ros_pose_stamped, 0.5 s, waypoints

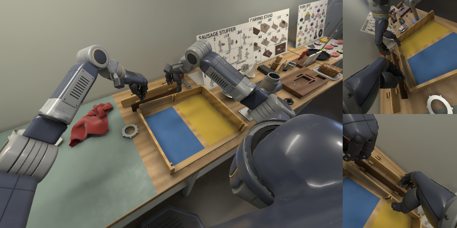R 564 -321 994, 0 0 -100, 100 7 0, 54, tips 15 12 124, 21 81 125, 4 81 125, -12 82 122, -27 84 109. L 559 -153 1003, 0 1 -100, -9 100 1, 0, tips 14 -57 118, 21 -48 124, 4 -50 124, -12 -51 122, -27 -53 109. Base. Head -30 50. Camera 101 -41 1435, 56 -32 -77, -50 -87 0
right_pose: {position: {x: 0.5643, y: -0.3208, z: 0.9940}, orientation: {x: 0.683, y: 0.730, z: 0.002, w: 0.001}}
right_gripper: {position: 0.0542}
right_thumb: {thumb_x: 0.0149, thumb_y: 0.0122, thumb_z: 0.1244}
right_index: {index_x: 0.0210, index_y: 0.0813, index_z: 0.1254}
right_middle: {middle_x: 0.0044, middle_y: 0.0814, middle_z: 0.1251}
right_ring: {ring_x: -0.0125, ring_y: 0.0818, ring_z: 0.1216}
right_little: {little_x: -0.0274, little_y: 0.0840, little_z: 0.1095}
left_pose: {position: {x: 0.5591, y: -0.1533, z: 1.0034}, orientation: {x: -0.047, y: 0.999, z: 0.003, w: 0.000}}
left_gripper: {position: 0.0000}
left_thumb: {thumb_x: 0.0138, thumb_y: -0.0571, thumb_z: 0.1183}
left_index: {index_x: 0.0208, index_y: -0.0477, index_z: 0.1240}
left_middle: {middle_x: 0.0039, middle_y: -0.0501, middle_z: 0.1242}
left_ring: {ring_x: -0.0125, ring_y: -0.0509, ring_z: 0.1218}
left_little: {little_x: -0.0271, little_y: -0.0529, little_z: 0.1094}
base: {forward: 0.0000, left: 0.0000, turn_left: 0.000}
head: {pan: -0.523, tilt: 0.872}

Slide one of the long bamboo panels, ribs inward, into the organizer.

right_pose: {position: {x: 0.5638, y: -0.2916, z: 0.9890}, orientation: {x: 0.683, y: 0.730, z: 0.002, w: 0.001}}
right_gripper: {position: 0.0442}
right_thumb: {thumb_x: 0.0149, thumb_y: 0.0160, thumb_z: 0.1244}
right_index: {index_x: 0.0210, index_y: 0.0780, index_z: 0.1254}
right_middle: {middle_x: 0.0044, middle_y: 0.0781, middle_z: 0.1251}
right_ring: {ring_x: -0.0125, ring_y: 0.0734, ring_z: 0.1216}
right_little: {little_x: -0.0275, little_y: 0.0767, little_z: 0.1094}
left_pose: {position: {x: 0.5608, y: -0.1543, z: 0.9974}, orientation: {x: -0.034, y: 0.999, z: -0.002, w: 0.000}}
left_thumb: {thumb_x: 0.0189, thumb_y: -0.0720, thumb_z: 0.1094}
left_index: {index_x: 0.0196, index_y: -0.0345, index_z: 0.1179}
left_middle: {middle_x: 0.0049, middle_y: -0.0430, middle_z: 0.1206}
left_ring: {ring_x: -0.0124, ring_y: -0.0505, ring_z: 0.1211}
left_little: {little_x: -0.0270, little_y: -0.0529, little_z: 0.1094}
base: {forward: 0.0001, left: 0.0000, turn_left: 0.000}
